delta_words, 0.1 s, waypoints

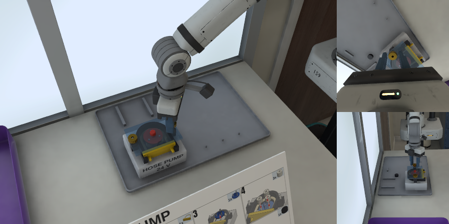R 1 688 566, 0 100 0, -22 0 -98, 33. Camera 794, -1 75 66, 100 1 0

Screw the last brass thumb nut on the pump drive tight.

R down 1 ccw 22 close 17
